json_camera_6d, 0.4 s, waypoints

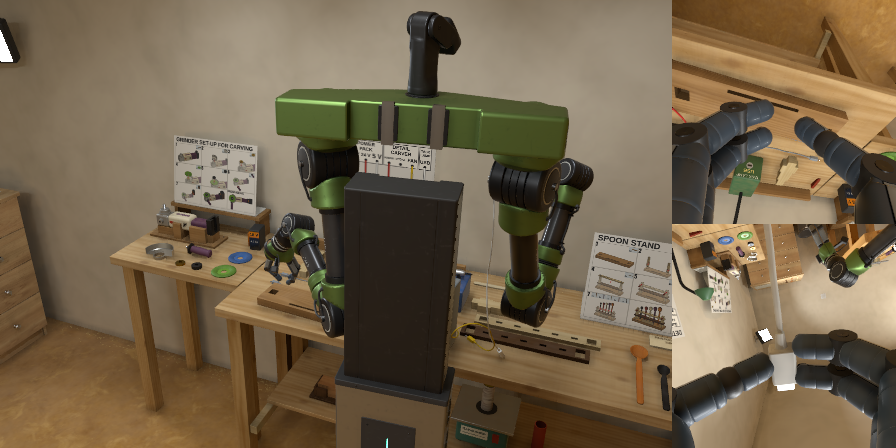R 427 -109 1702, -89 15 42, -37 27 -89, 12, tips 0 -15 127, 12 14 130, -12 14 130. L -161 166 1897, 7 74 67, -98 -9 20, 15, tips 0 17 145, 12 -16 146, -12 -16 146. Base. Camera 2030, 0 -91 -42
{"right": {"position": [0.427, -0.109, 1.702], "rotation": [0.245, 0.952, 0.182, -0.375, 0.266, -0.888], "gripper": 0.012, "thumb": [0.000, -0.015, 0.127], "index": [0.012, 0.014, 0.130], "middle": [-0.012, 0.014, 0.130]}, "left": {"position": [-0.161, 0.166, 1.897], "rotation": [-0.203, 0.672, -0.712, -0.976, -0.085, 0.198], "gripper": 0.015, "thumb": [0.000, 0.017, 0.145], "index": [0.012, -0.016, 0.146], "middle": [-0.012, -0.016, 0.146]}, "base": [0.000, 0.000, 0.000]}

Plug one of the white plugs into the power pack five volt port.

{"right": {"position": [0.474, -0.149, 1.671], "rotation": [0.203, 0.952, 0.229, -0.450, 0.298, -0.842], "gripper": 0.000, "thumb": [0.000, -0.008, 0.124], "index": [0.012, 0.006, 0.126], "middle": [-0.012, 0.007, 0.127]}, "left": {"position": [-0.161, 0.166, 1.897], "rotation": [-0.203, 0.671, -0.713, -0.976, -0.085, 0.198], "gripper": 0.016, "thumb": [0.000, 0.017, 0.145], "index": [0.012, -0.016, 0.146], "middle": [-0.012, -0.016, 0.146]}, "base": [0.000, 0.000, 0.000]}
